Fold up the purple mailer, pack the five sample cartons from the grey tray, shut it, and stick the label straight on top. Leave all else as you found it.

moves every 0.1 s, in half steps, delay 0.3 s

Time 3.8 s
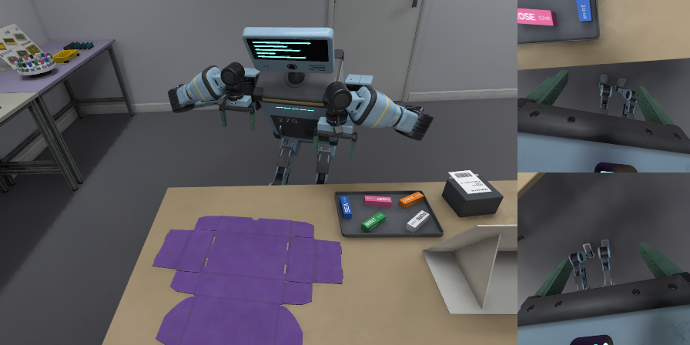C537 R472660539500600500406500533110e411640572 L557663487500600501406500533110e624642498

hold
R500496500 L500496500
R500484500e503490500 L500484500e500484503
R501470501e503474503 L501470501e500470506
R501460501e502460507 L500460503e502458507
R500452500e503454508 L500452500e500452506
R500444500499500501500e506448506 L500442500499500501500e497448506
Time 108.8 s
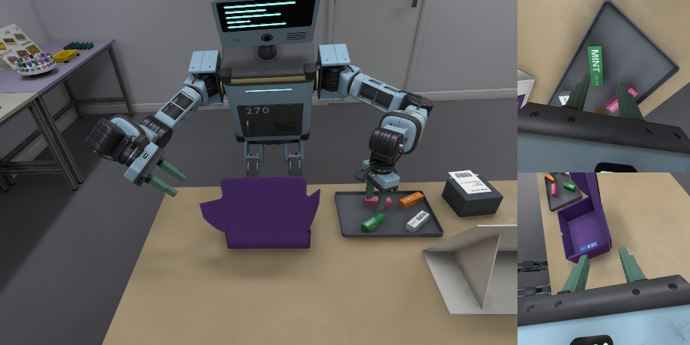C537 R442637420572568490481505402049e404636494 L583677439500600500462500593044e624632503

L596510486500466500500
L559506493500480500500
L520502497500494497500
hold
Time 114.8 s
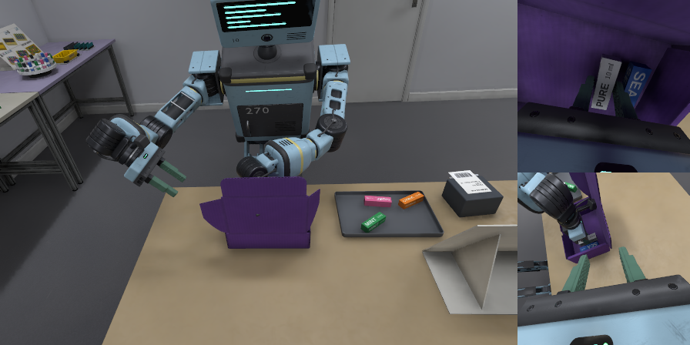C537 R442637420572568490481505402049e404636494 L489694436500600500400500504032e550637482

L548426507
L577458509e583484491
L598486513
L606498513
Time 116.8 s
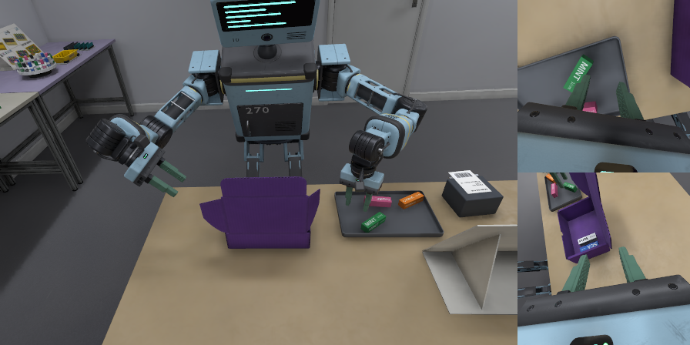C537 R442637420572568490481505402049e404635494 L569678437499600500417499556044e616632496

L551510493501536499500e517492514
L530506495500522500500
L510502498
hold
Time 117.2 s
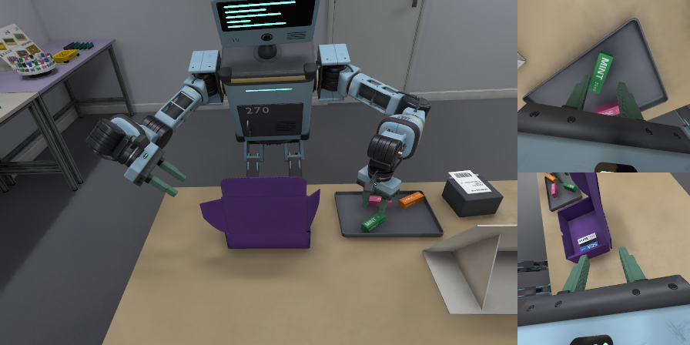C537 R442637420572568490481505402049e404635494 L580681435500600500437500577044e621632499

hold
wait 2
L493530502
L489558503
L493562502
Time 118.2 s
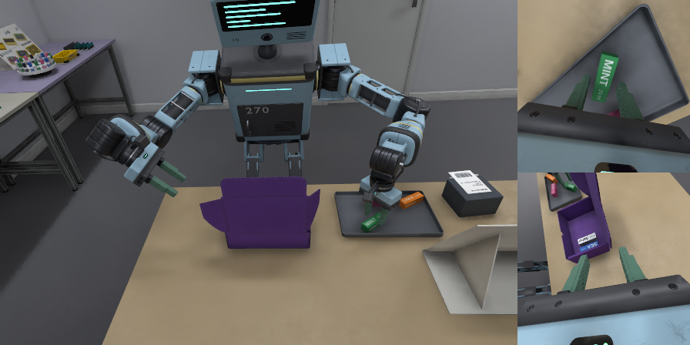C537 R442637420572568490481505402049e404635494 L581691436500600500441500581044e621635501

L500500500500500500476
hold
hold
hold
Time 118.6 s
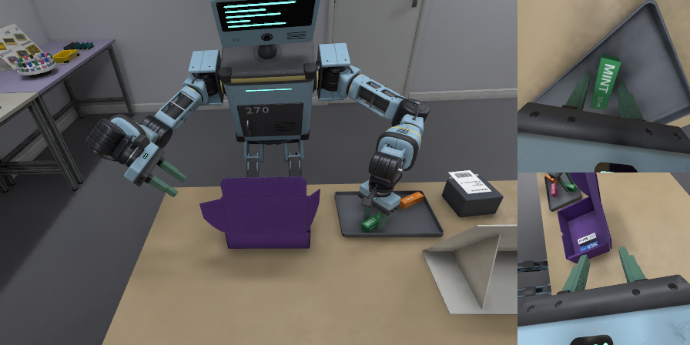C537 R442637420572568490481505402049e404635494 L581694436500600500441500581044e621637501

hold
L500500500500500500494
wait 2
L494466500500498500500
L487434502500492500500
L472438504500478500500
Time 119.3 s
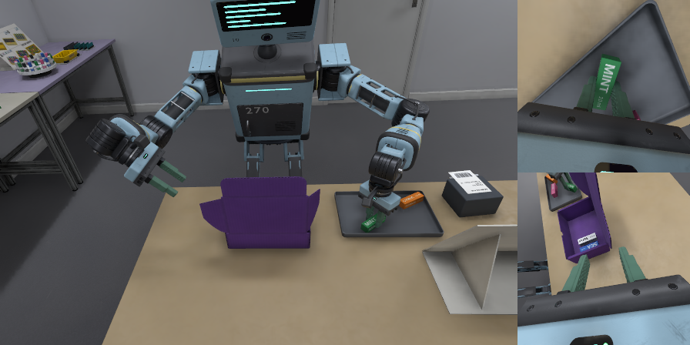C537 R442637420572568490481505402049e404635494 L581694436500600500441500581025e621637501

L458462507500468500500e485484483
L451476508500464500500
L451478508500462500500
L449480507500462500500
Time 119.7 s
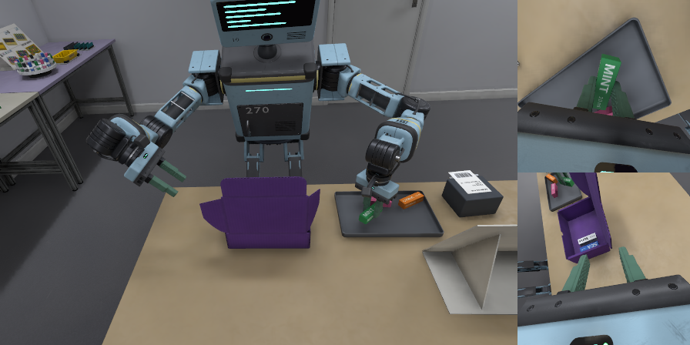C537 R442637420572568490481505402049e404635494 L577683436500600500432500574025e620633500

L449482507501464501500
L449482507501464501500
L449480507500462500500
L446480507500462500500
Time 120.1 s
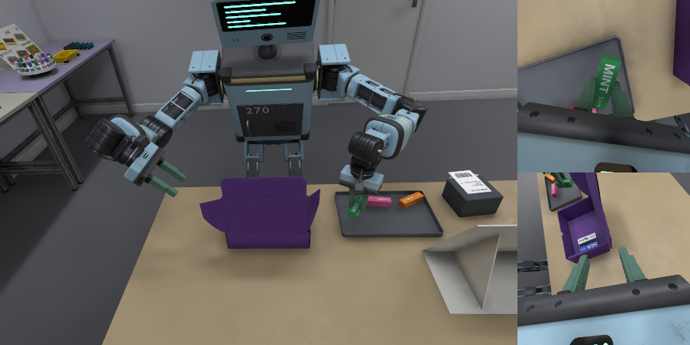C537 R442637420572568490481505402049e404635494 L566678438500600500414500551025e616632496

L444482507500464500500e465492478
L429482507500466500500e457490476
L414484506500468500500e443494470
L401492505500478500500e428500468
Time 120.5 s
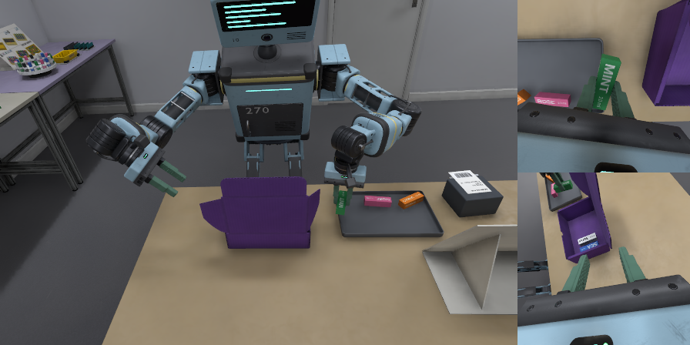C537 R442637420572568490481505402049e404635494 L554674439500600500403500525025e610632492

L394498501500490500500e421498469
L394500496
L394502493
L394502487499500501500
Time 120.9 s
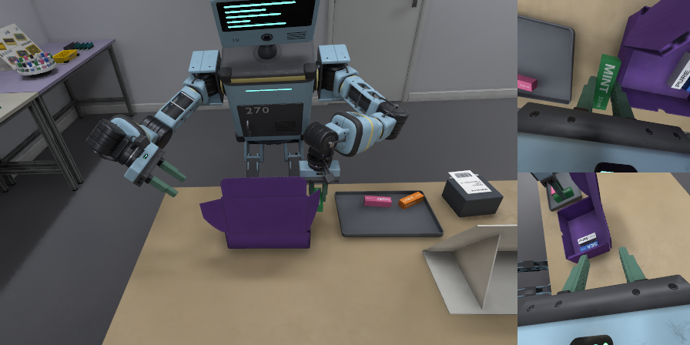C537 R442637420572568490481505402049e404636494 L534672440500600500400500505025e597630485

L398506483
L413530484
L433558486
L464582491e463530507
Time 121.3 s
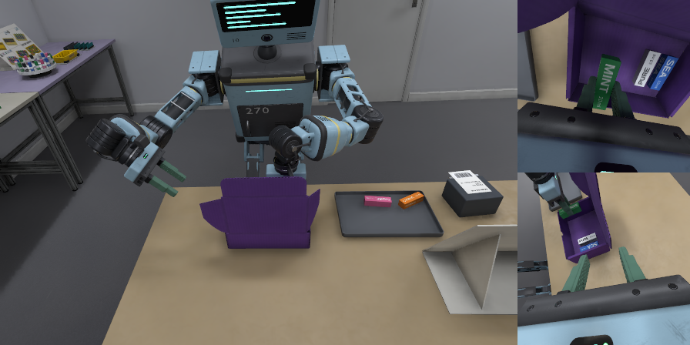C537 R442637420572568490481505402049e404636494 L511672438500600501400500504025e576630480

L490590496
L504572498
L503542500500500500514
L501518499500500500507
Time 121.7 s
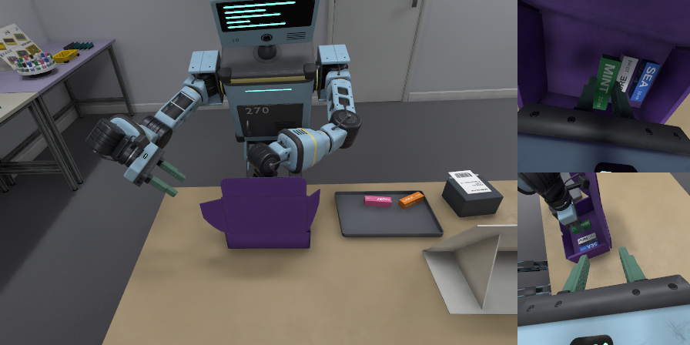C537 R442637420572568490481505402049e404636494 L499686435500600500400500504025e560633480

L500506500
hold
hold
hold
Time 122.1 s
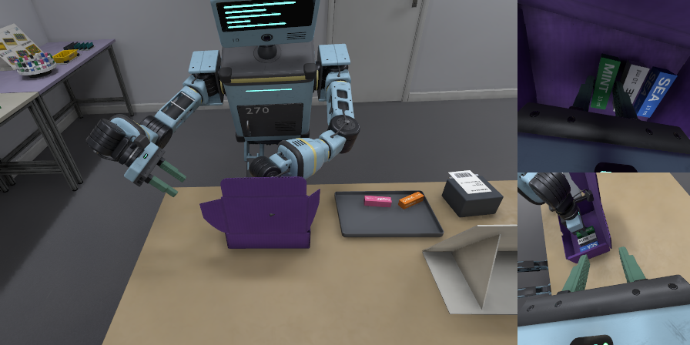C537 R442637420572568490481505402049e404636494 L499694435500600500400500504032e560638481

L500500500
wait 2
L500454500
L504412501
L521406507
L546426513e551464493
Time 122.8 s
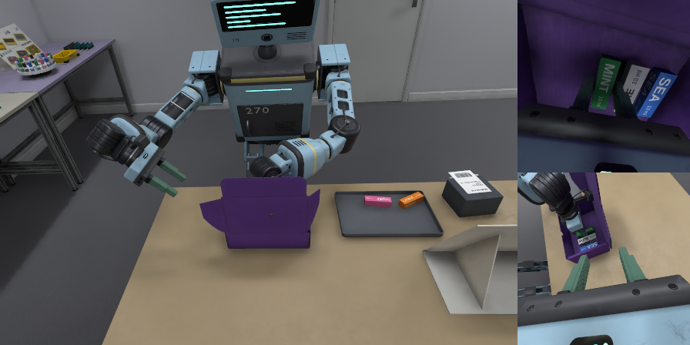C537 R442637420572568490481505402049e404636494 L499693435500600500400500504032e560638481

L574454515
L597484517
L604500516
L605498511
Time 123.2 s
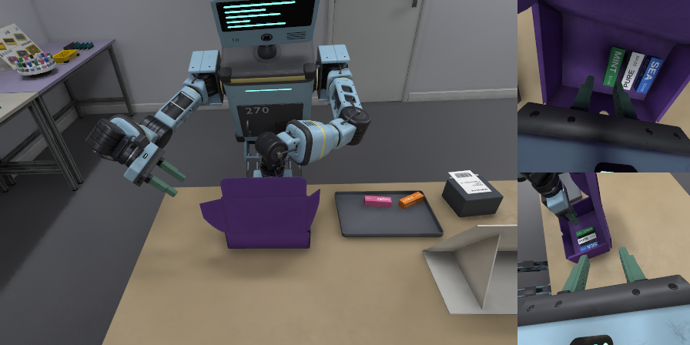C537 R442637420572568490481505402049e404635494 L506674437500600499400500504032e567630479

L605500506e594498526
L605502503500504500512
L605502506500512500500
L605506511501518499500
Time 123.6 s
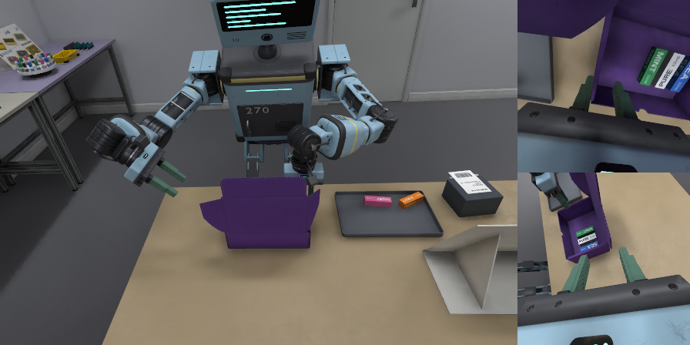C537 R442637420572568490481505402049e404636494 L529673440500600500400500504032e588632482

L599506514501528499500
L594508517501534499500
L588510520501536499500
L587510522500536500500
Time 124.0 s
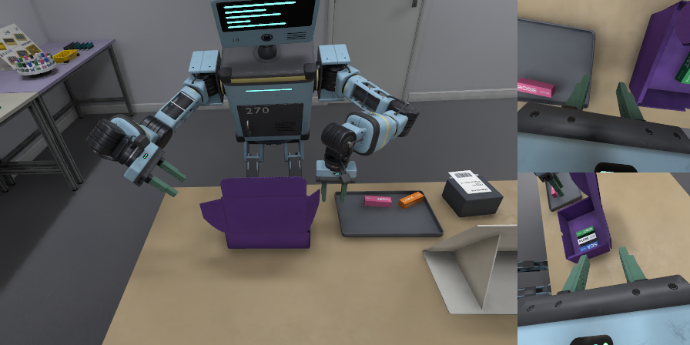C537 R442637420572568490481505402049e404636494 L552674442500600500401500515044e607631490

L585510520500536500500e559490551
L585510520500538500500
L585508520501538499500
L585510520501536499500
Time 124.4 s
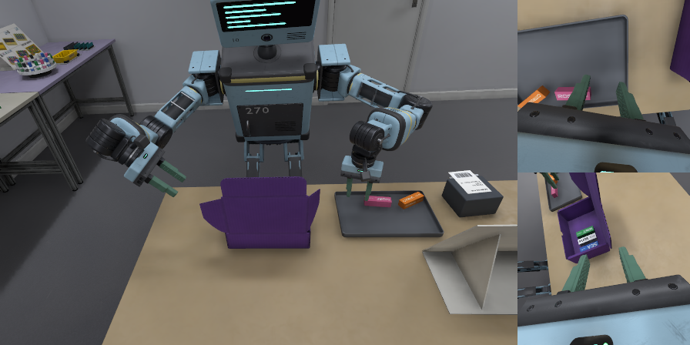C537 R442637420572568490481505402049e404636494 L572676447500600500409500542044e622632501

L587510519500536500500
L587510519500538500500
L585508520500538500500
L585508520500536500500
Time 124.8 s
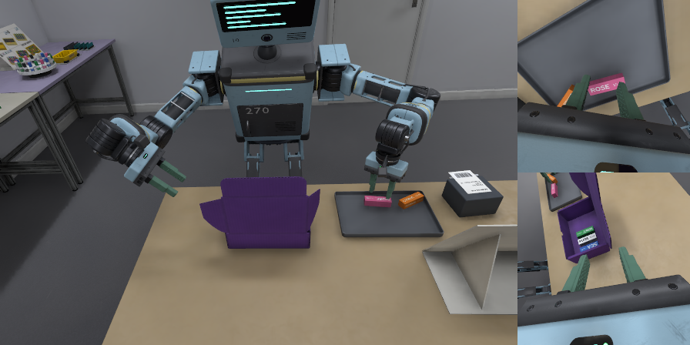C537 R442637420572568490481505402049e404636494 L591678452500600500425500566044e633630513

L585510520500536497500
L581510519500534497500
L548506513500522500500
L516502504
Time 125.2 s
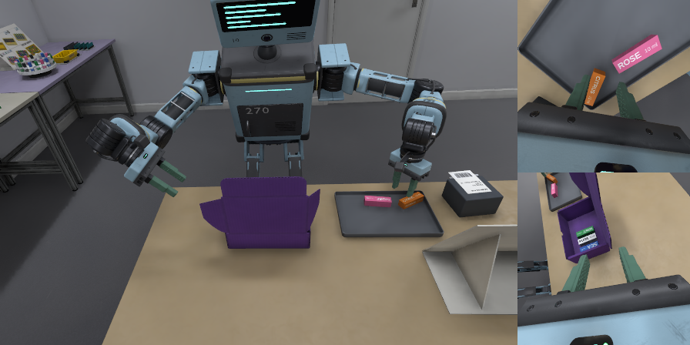C537 R442637420572568490481505402049e404636494 L610680456499600500446500584044e641629525

hold
hold
hold
hold
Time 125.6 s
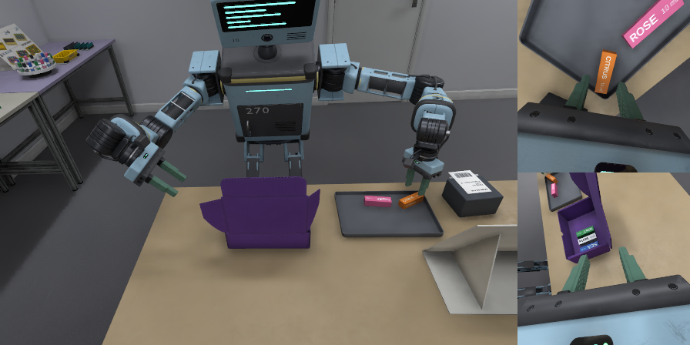C537 R442637420572568490481505402049e404636494 L619681459500600500458500591044e644628531

L500530503500496500500
L499560504500494500500e500506503
L502562504
L501546501
L499528501
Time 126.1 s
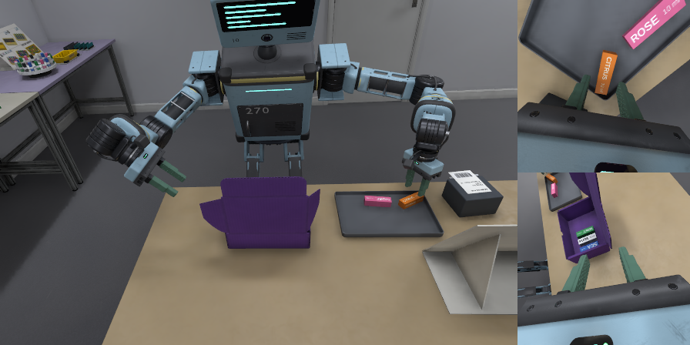C537 R442637420572568490481505402049e404636494 L619683459500600500457500590044e644628531

hold
hold
L500500500500500500476
hold
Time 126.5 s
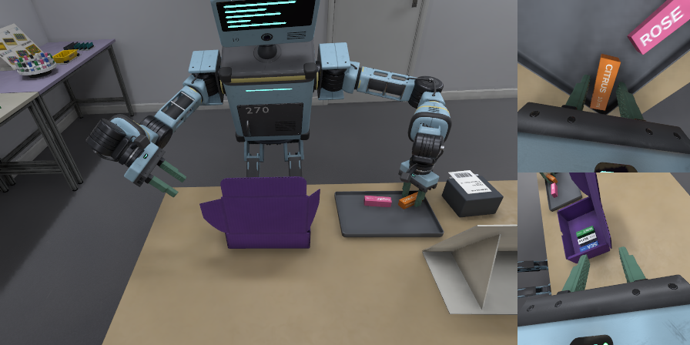C537 R442637420572568490481505402049e404635494 L619694459500600500456500590044e644630531

hold
hold
hold
L500500500500500500494
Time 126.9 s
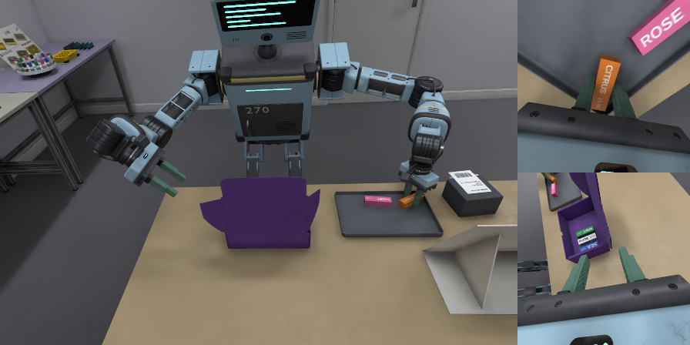C537 R442637420572568490481505402049e404635494 L619694459500600500456500590026e644630531

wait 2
L496466499500498500500
L486436498500492500500
L456442488500480500500
L427464481500470500500
L415478477500466500500
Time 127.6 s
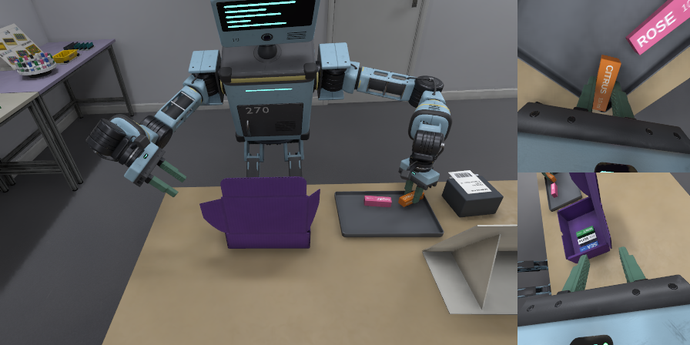C537 R442637420572568490481505402049e404635494 L618689459500600500454500589025e644629531

L413482478500464500500e469504443
L413484478501462501500e466502443
L413482478501464501500
L413484478500464500500
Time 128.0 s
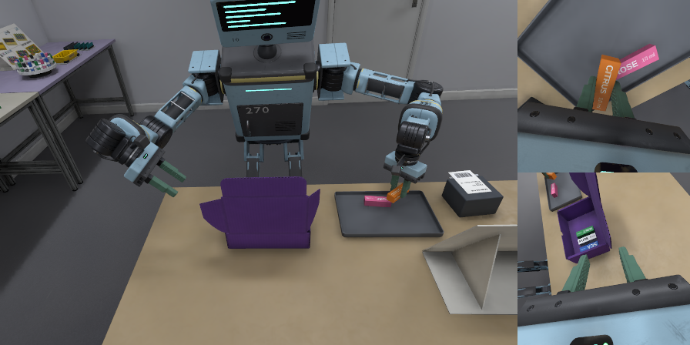C537 R442637420572568490481505402049e404635494 L602681455500600500435500576025e640630523

L413484478500462500500
L415484480499462501500
L416484478499464501500
L415484477500464500500
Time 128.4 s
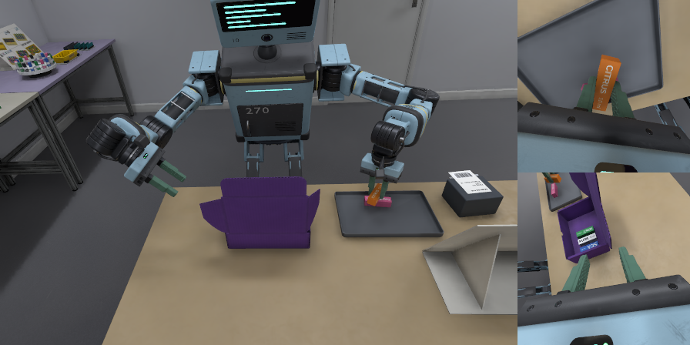C537 R442637420572568490481505402049e404636494 L583678450500600500416500555025e632631511

L412484477500464500500e436494448
L409484480500464500500e435490452
L408484481499466501500
L401490486499474501500
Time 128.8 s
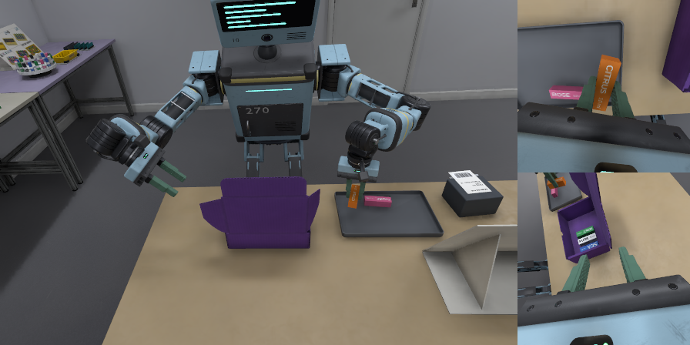C537 R442637420572568490481505402049e404636494 L564674445500600500404500529025e620632499

L396494490499482501500
L395498494500490500500
L397502496
L398502488e412490474
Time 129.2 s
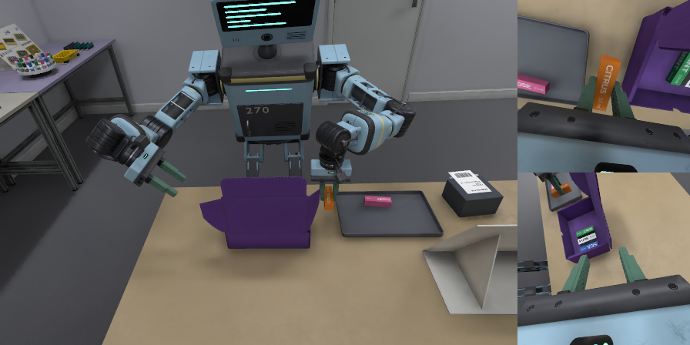C537 R442637420572568490481505402049e404635494 L542672441500600500400500507025e604631488

L402508481e409488480
L419532478
L441560480
L471584487
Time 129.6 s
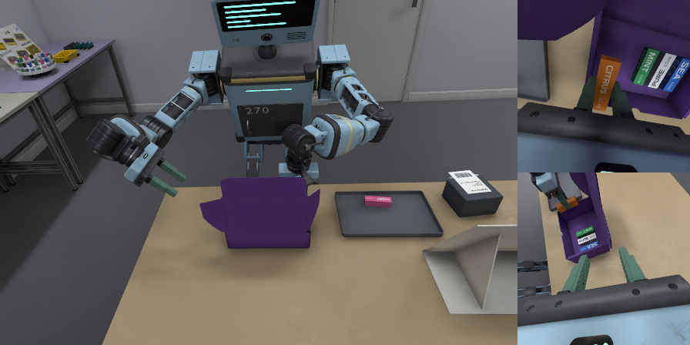C537 R442637420572568490481505402049e404636494 L520672438500600500400500504025e584630481

L491588495
L501568499
L503542500500500500515
L501518501500500500507
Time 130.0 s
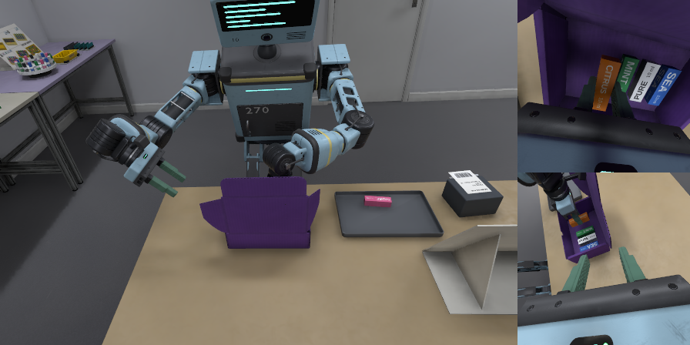C537 R442637420572568490481505402049e404635494 L509686435500600500400500504025e570634480

L500506500
hold
hold
hold
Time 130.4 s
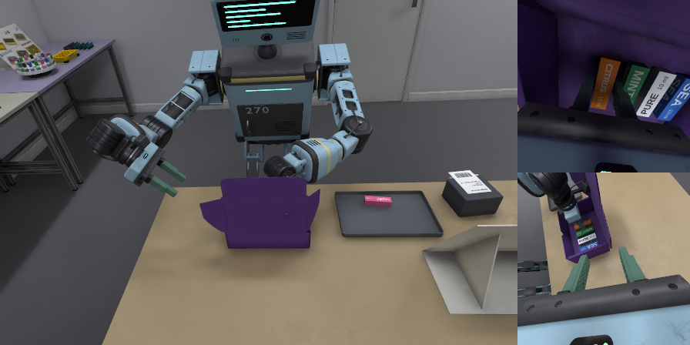C537 R442637420572568490481505402049e404635494 L509694435500600500400500504032e570639481

L500454503
L503410503e511452491
L521402509
L544424520
L573456522
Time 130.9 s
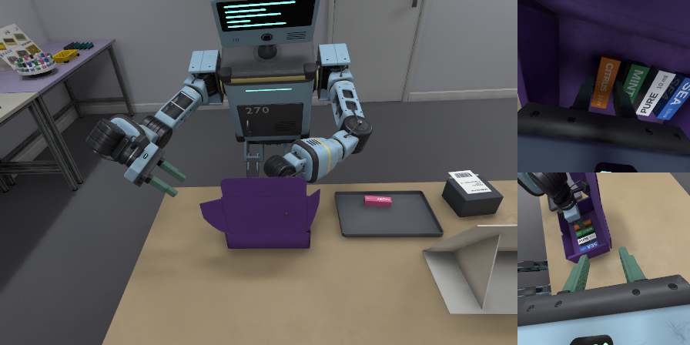C537 R442637420572568490481505402049e404635494 L509690435500600500400500504032e570638481

L595484522
L605498514e594504523
L605502506500496500512e590500527
L602504506500486500500e583502532
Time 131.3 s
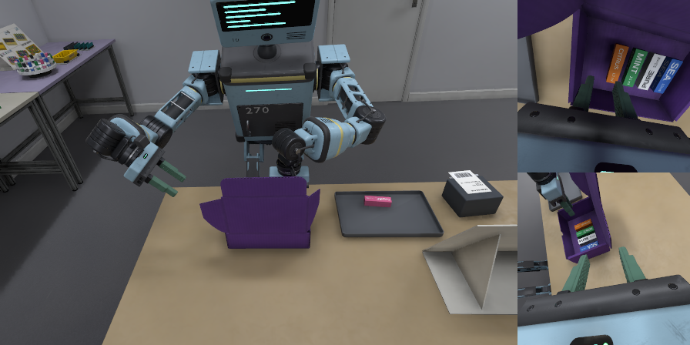C537 R442637420572568490481505402049e404635494 L518674438500600500400500504032e581631481

L594506512503474500500e574504535
L577506515503466500500
L561508517500464500500
L550508517500462500500
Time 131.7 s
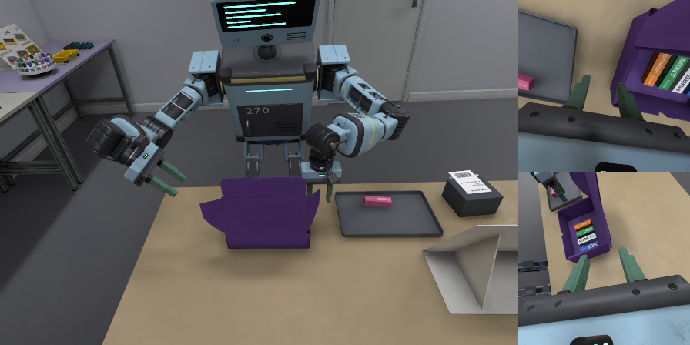C537 R442637420572568490481505402049e404636494 L541673441500600499400500499044e601631487

L544506517500462500500
L541506517500464500500
L541508517500464500500
L541508517501462501500
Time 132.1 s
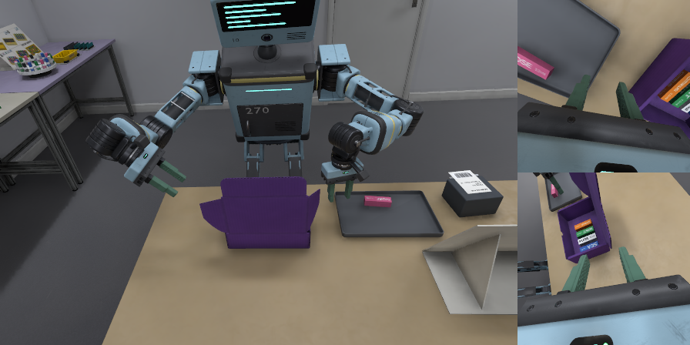C537 R442637420572568490481505402049e404636494 L556675445500600500404500472044e613633494

L541508517503462500500
L541508517501464499500
L541508517500464500500
L541508517500462500500e532492530
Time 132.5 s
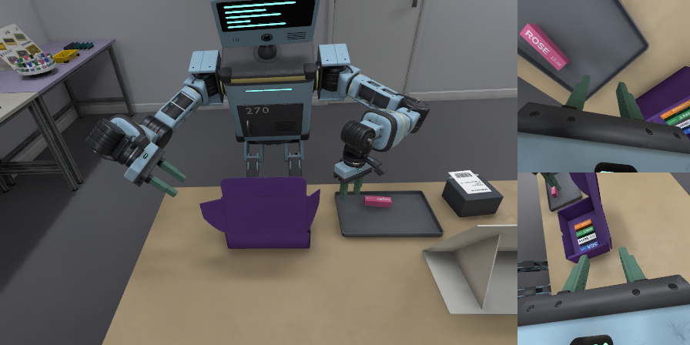C537 R442637420572568490481505402049e404636494 L565676449500600500416499446044e621634500

L541506517500462500500
L541506517500464500500
L541508517500464500500
L541508517500462500500
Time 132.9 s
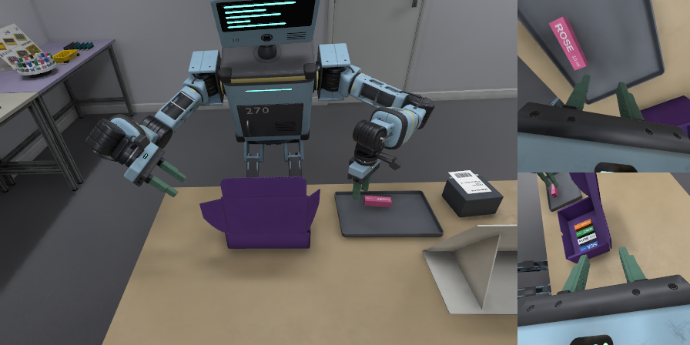C537 R442637420572568490481505402049e404636494 L574678453500600500435500424044e627634506

L541508517501464501500
L541506517501464501500
L537506516500466500500
L523504511500478500500
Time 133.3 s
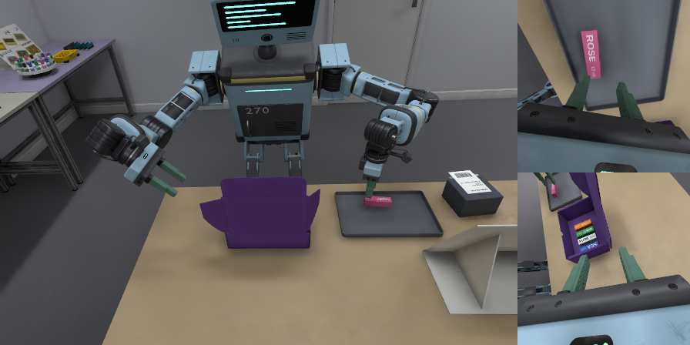C537 R442637420572568490481505402049e404636494 L583680457500600500459500409044e634633514

hold
hold
hold
hold
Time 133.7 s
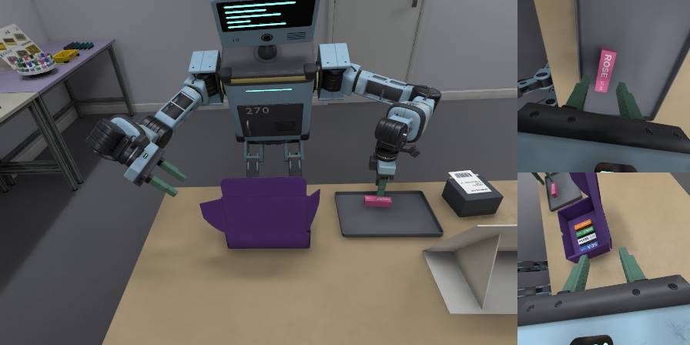C537 R442637420572568490481505402049e404636494 L591681460500600500482500402044e638633520

hold
L499532499500498500500
L497560497
L499562499500498500500
L500548500
